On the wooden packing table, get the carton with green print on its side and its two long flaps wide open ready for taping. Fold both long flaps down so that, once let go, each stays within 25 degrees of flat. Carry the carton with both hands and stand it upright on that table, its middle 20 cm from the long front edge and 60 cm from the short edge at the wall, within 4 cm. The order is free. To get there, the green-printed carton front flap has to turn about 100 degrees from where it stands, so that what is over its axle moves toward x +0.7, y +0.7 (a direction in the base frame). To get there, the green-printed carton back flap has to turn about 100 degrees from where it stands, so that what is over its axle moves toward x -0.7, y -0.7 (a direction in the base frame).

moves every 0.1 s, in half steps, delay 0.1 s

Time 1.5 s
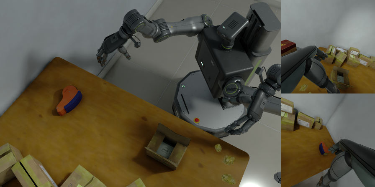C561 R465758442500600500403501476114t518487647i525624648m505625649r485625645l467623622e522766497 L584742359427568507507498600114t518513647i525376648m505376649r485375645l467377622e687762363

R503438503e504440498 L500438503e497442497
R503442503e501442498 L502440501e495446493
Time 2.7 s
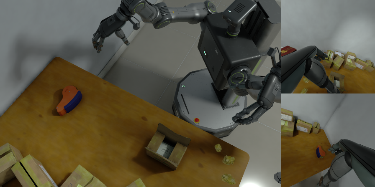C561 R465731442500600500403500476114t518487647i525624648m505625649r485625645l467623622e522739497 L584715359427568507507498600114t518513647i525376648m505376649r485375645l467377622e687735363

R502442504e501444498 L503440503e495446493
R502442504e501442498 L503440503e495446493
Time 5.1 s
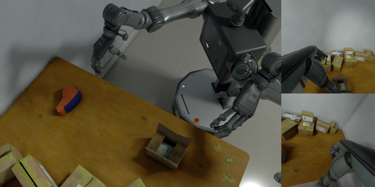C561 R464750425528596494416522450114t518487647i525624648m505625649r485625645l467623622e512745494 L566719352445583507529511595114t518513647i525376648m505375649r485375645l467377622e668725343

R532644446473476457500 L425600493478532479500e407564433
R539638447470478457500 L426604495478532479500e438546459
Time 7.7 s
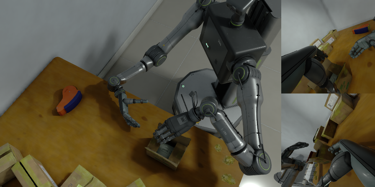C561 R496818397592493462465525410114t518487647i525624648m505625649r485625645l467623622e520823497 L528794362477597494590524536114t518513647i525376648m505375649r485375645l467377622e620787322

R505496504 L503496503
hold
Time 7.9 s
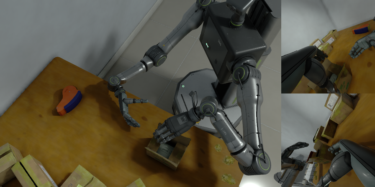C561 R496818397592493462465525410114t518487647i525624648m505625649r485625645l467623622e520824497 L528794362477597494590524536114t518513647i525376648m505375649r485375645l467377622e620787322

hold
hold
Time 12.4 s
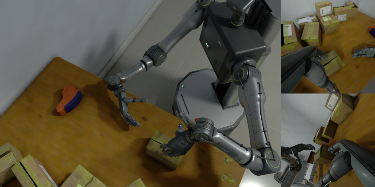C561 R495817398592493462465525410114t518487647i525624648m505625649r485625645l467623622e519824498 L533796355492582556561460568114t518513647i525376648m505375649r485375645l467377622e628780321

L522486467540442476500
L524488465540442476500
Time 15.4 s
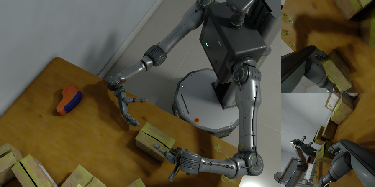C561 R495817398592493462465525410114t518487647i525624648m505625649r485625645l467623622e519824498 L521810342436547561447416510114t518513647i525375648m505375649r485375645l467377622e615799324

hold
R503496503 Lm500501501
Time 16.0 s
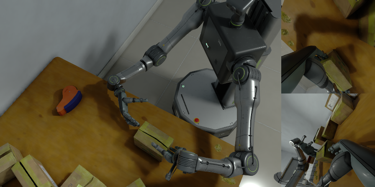C561 R495817398592493462465525410114t518487647i525624648m505625649r485625645l467623622e519823498 L520810343437547562447416510114t518513647i525376649m505375649r485375645l467377622e613800325

L499498504
hold
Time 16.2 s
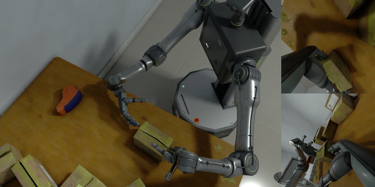C561 R495817398592493462465525410114t518487647i525624648m505625649r485625645l467623622e519823498 L520810343437547562447416510114t518513647i525377649m505376649r485375645l467377622e612800325

Li500499500
Li500501500
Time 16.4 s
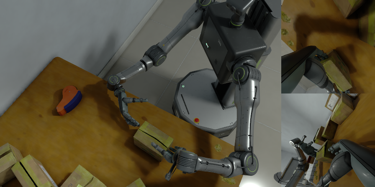C561 R495817398592493462465525410114t518487647i525624648m505625649r485625645l467623622e519823498 L520810343437547562447416510114t518513647i525377648m505376649r485375645l467377622e612800325

Li500501500
Li500499500
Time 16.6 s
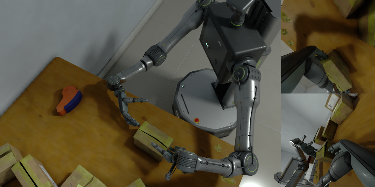C561 R495817398592493462465525410114t518487647i525624648m505625649r485625645l467623622e519823498 L520810343437547562447416510114t518513647i525377648m505376649r485375645l467377622e612800325

Li500501501m499500500
R504500495 L502498504i500499500
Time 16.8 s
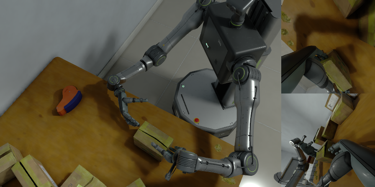C561 R495817398592493462465525410114t518487647i525624648m505625649r485625645l467623622e519823498 L520810343437547562447416510114t518513647i525375648m505376649r485375645l467377622e612800325

R505504481 L505498504
R510506472 L503498505500498500500i500499500
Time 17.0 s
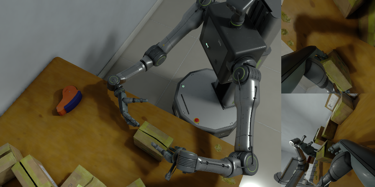C561 R495817397592493462465525410114t518487647i525624648m505625649r485625645l467623622e519823498 L520810343437547562447416510114t518513647i525376648m504376649r485375645l467377622e612801325

R517504473 L499498507
R521500481 L495498509
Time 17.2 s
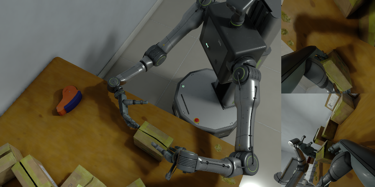C561 R496818395593493463465525410114t518487647i525624648m505625649r485625645l467623622e519821496 L520810344437547561447416510114t518513647i525376648m504376649r485375645l467377622e613800325

R520498488 L490496512m501500500
R516498493 L490496512
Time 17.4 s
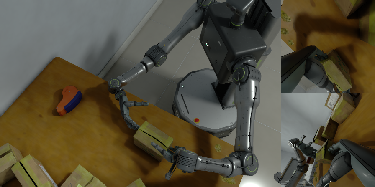C561 R497818393592493462465525410114t518487647i525624648m505624649r485625645l467623622e520820495 L519810344437547561447416510114t518513647i525375648m504375649r485375645l467377622e612801325

hold
R515490497m500503500 L495494509i500502501m500503501
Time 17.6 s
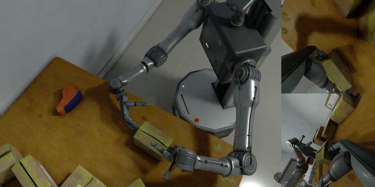C561 R497818393592494461464525410114t518487647i525624648m505622649r485625645l467623622e520821495 L519810344437548561446416511114t518513647i525373648m505373648r485375645l467377622e611801325

R514480499 L496484507i500503501m500504501
R514466499 L496470507i500504501
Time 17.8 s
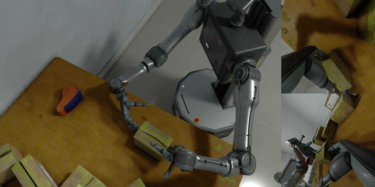C561 R497818392592494461463525410114t518487647i525624648m505622649r485625645l467623622e521822495 L519810344437549561446417511114t518513647i525373647m505372648r485375645l467377622e610801325

R513452500m500504501 L496454507i499505502m500506502
R513444500m501504501 L496446507
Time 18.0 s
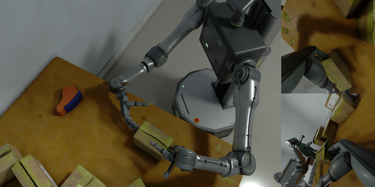C561 R497816392592494461463526411114t518487647i525624648m504623648r485625645l467623622e521822495 L519808344437549561446417511114t518513647i526374648m505372648r485375645l467377622e610800325

R513446500m501505501 L498446509m499507502
R513456500 L496458507i499506502m499508502
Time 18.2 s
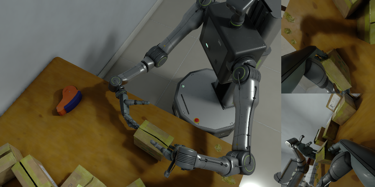C561 R497812392592494461463526411114t518487647i525624648m504624649r485625645l467623622e521822495 L519804344437549561446417511114t518513647i526373647m505371648r485375645l467377622e608798325

Li499507502m499509502
Rm502503500 Lm499510502
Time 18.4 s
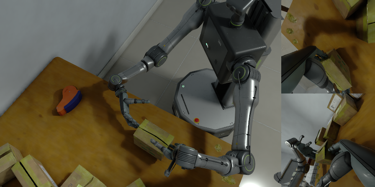C561 R497809392592494460463526411114t518487647i525624648m504625649r485625645l467623622e520821495 L519801344437549561446417511114t518513647i525373647m505372649r485375645l467377622e607796325

Li499507502
L495494509503498505500i499507502m499510501
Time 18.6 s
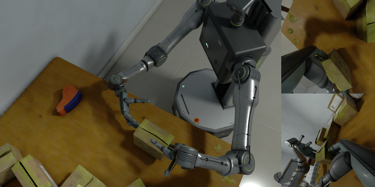C561 R497808392592494460463526411114t518487647i525624648m504626649r485625645l467623622e520821495 L519800344437549561446417511114t518513647i525374648m505373649r485375645l467377622e607796325

Lm499510501
Rm502501501 Li499507502m499510501
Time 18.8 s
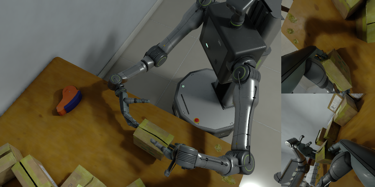C561 R497808392592494460463526411114t518487647i525624648m504626649r485625645l467623622e520821495 L519800344437549561446417511114t518513647i525375648m505374649r485375645l467377622e607796325

Li499507502
Lm499510502
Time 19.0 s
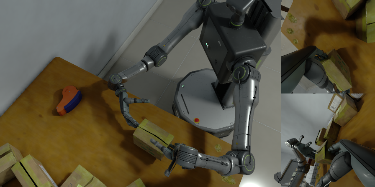C561 R497808392592494460463526411114t518487647i525624648m505625649r485625645l467623622e520821495 L519800344437549560446417511114t518513647i525375648m505374649r485375645l467377622e607796325

Li499507502
Lm500510502
R513492500 L494496511i500507502
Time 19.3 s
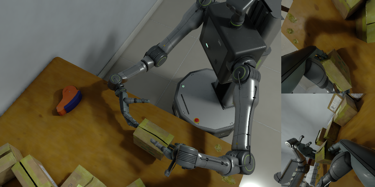C561 R497808392592494460463526411114t518487647i525624648m505624649r485625645l467623622e520821495 L519800344437549560446417511114t518513647i525376648m504375649r485375645l467377622e607796325

R504492508497496500500 L486494517508498509500i500508502m500510502
R489492519497500500500 L472494524511498515500i500509502
R471490535499504502500 L454492537518496523500i499510503m499510502
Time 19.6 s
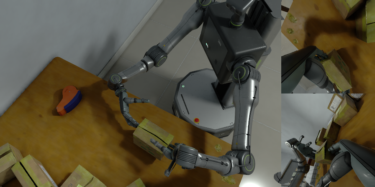C561 R497808393591495460463526411114t518487647i525624648m505624649r485625645l467623622e520821495 L518800344437548561446416511114t518513647i525376648m505375649r485375645l467377622e607796325

R452490551499508502500m501503500 L433492549521494528500i499512503
R434488567499512502500 L412492562523494532500
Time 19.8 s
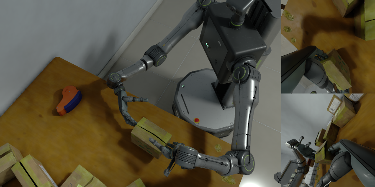C561 R494808395591495458460526412114t518487647i525624648m505624649r485625645l467623622e519822497 L516799346435544562450414508114t518513647i525378649m505375649r485375645l467377622e607797325

R418490580499516502500 L395492574524494533500i499510502
R410490586499518502500 L381494583524496530500i499509502m499508501
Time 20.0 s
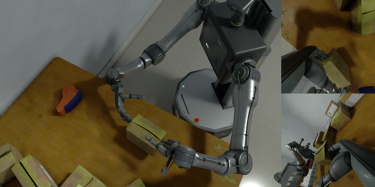C561 R488808400588497453456526414114t518487647i525624648m505625649r485625645l467623622e517823501 L510799350431536563456410503114t518513647i525380650m505377649r485375645l467377622e604800326

R407492587500520503500 L376496587521498525500i500509502
R410494584500520503500 L373498590514500517500i500509502m499506501
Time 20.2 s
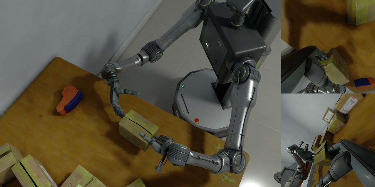C561 R479807407585498448450526418114t518487647i525624648m505626649r485625645l467623622e514824507 L501798355428528564463407498114t518513647i524382650m505378649r485375645l467377622e598804329

R414498579500518503500 L375498588511502512500
R421502573499516502500m501499501 L382502586505504507500i500506501m499503501
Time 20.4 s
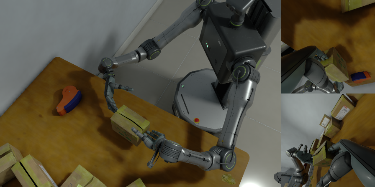C561 R471808413581500441443526422114t518487647i525624648m505628648r485625645l467623622e511825512 L491799361427522565467406495113t518513647i525384651m505379649r485375645l467377622e589809334

R432506563499512502500m501497501 L392508580503504503500i500505501m499502501
R448516550499508502500m501496502 L411518569500502500500m499501501
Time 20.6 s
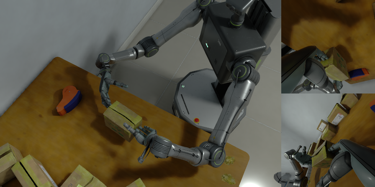C561 R463808419577501436438526426114t518487647i525624648m505629648r485625645l467623622e508825517 L482799367428521567468406494113t518513647i525385651m505380650r485375645l467377622e578811340

R462526536500506500500m501495502 L430528556498502499500m499501500
R481534520m501494502 L453536541i500505501m499501500
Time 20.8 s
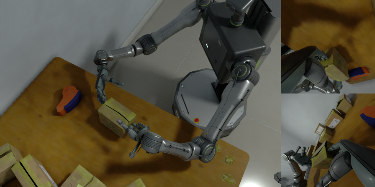C561 R457810424574502433435526429114t518487647i525624648m505629648r485625645l467623622e506824521 L474800372430522568466406495114t518513647i525384651m505379650r485375645l467377622e569812346

R495538509 L471538528i500505501m499500500
R506534502m502493502 L485534518i500505501
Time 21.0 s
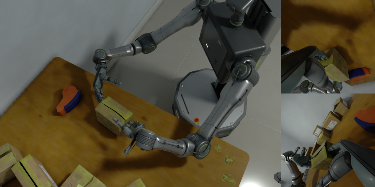C561 R453813427572502430432527431114t518487647i525624648m505628648r485625645l467623622e506824523 L470804375430524568465406497114t518513647i525383650m505378649r485375645l467377622e565814350

R511526499496494499500 L493526512m498500501
R513514497m502494502 L495514512
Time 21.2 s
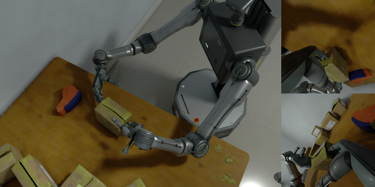C561 R452816427571502430432527432114t518487647i525624648m505627649r485625645l467623622e506825523 L469807376430524568465406497114t518513647i525382650m505376649r485375645l467377622e564816352

hold
Rm498495502
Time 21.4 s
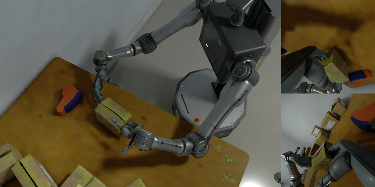C561 R452818427571502430432526431114t518487647i525624648m507625649r485625645l467623622e506826524 L469809376430524568465406497114t518513647i525381650m504376649r485375645l467377622e565817352

Li499508502
Rm497495501 Lm500502501
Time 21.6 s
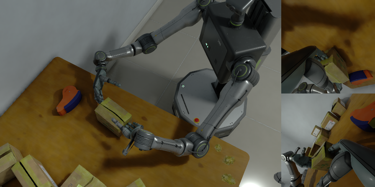C561 R452818428571502430432526431114t518487647i525624648m508625649r485625645l467623622e506826524 L469809376430524568465406498114t518513647i525381650m504375649r485375645l467377622e565817352

L495496512
R513498497m497495501 L497496510i499507501
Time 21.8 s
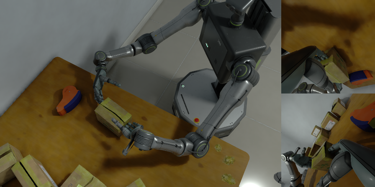C561 R452818428571502430432525431114t518487647i525624648m507625649r485625645l467623622e506826524 L469809376430524568465406498114t518513647i525381650m504375649r485375645l467377622e565817352

R506498502m497496501 L503496505
R498498509m497496501 L510496498i498507501m500502500
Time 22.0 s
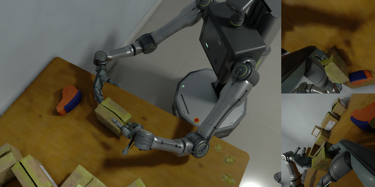C561 R452818428571502430432525431114t518487647i525624648m506624649r485625645l467623622e506826524 L468810376430524568465406497114t518513647i525381650m504375649r485375645l467377622e565817352

R489500517m497497501 L519496490i498509502
R481494526m498498501 L529490480i499509502m501500500
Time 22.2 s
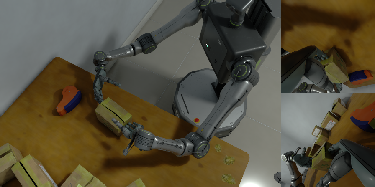C561 R452818428572501431433525431114t518487647i525624648m505622649r485625645l467623622e506825523 L469809376430524568465406497114t518513647i525383650m504376650r485375645l467377622e565818352

R473480535m500502500 L539480475m501498500
R474464541m501503499 L546466473i501489498
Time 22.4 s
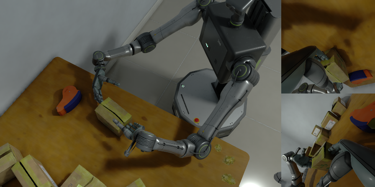C561 R450818429573501432434526430114t518487647i525624648m503621650r485625645l467623622e505822524 L471809375430522568466406496111t518513647i523390652m504377649r485375645l467377622e568818350

R481448544m502503499 L553450477i501485497
R488436549m501502499 L561436480i501488497
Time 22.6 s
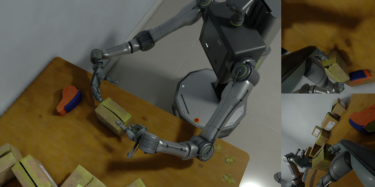C561 R448816432573501432434526429114t518487647i525624648m504623650r485625645l467623622e503819525 L474807372430522567467406496113t518513647i524388651m505376650r485375645l467377622e571817347

R498420553 L567420485
R505414556 L570414491
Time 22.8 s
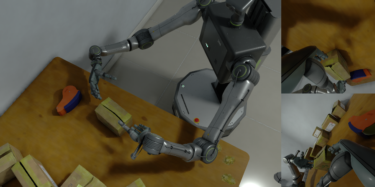C561 R447812436573501432434526429114t518487647i525624648m505624649r485625645l467623622e501818528 L478803371429522567467406495114t518513647i524378649m505375650r485375645l467377622e574814344

R512418551 L565416497
R512432541 L552432499
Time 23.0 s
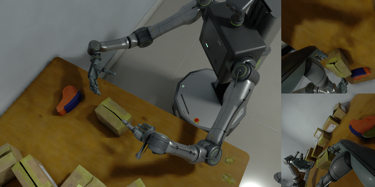C561 R446805440573501432434526430114t518487647i525624648m505624649r485625645l467623622e500818531 L484796369429522567467406496114t518513647i525376648m505375650r485375645l467377622e578810340

R511458525 L533456501
R507478514
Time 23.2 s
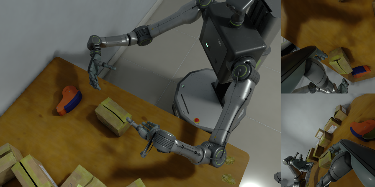C561 R447799444573501432434526430114t518487647i525624648m505624649r485625645l467623622e500818534 L489790369429522567467406496114t518513647i525376648m505375650r485375645l467377622e581806337

hold
hold
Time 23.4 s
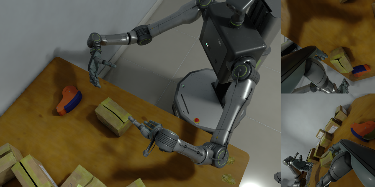C561 R448797445573501432434526430114t518487647i525624648m505624649r485625645l467623622e499818535 L491787369429522567467406496114t518513647i525376648m505375650r485375645l467377622e582804336

hold
R503498503
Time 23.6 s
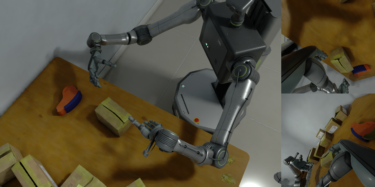C561 R448796445573501432434526430114t518487647i525624648m505624649r485625645l467623622e499818535 L491787369430522568467406496114t518513647i525376648m505375650r485375645l467377622e582804336

hold
hold
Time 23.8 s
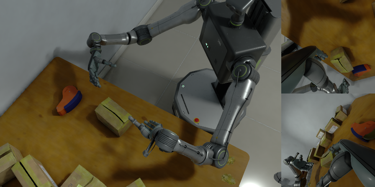C561 R448796445573501432434526429114t518487647i525624648m505624649r485625645l467623622e499818535 L491787369430522568467406496114t518513647i525376648m505375650r485375645l467377622e582804336

hold
hold
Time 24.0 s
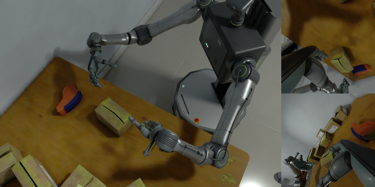C561 R448796445573501432434526429114t518487647i525624648m505624649r485625645l467623622e499818535 L491787369430522568467406496114t518513647i525376648m505375650r485375645l467377622e582804336

L503496503
hold
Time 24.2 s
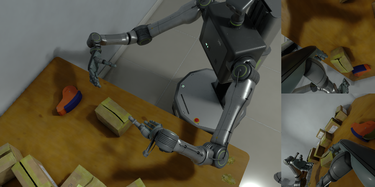C561 R448796445573501432434526429114t518487647i525624648m505624649r485625645l467623622e499818535 L491787369430522568467406496114t518513647i525376648m505375650r485375645l467377622e582804336

done
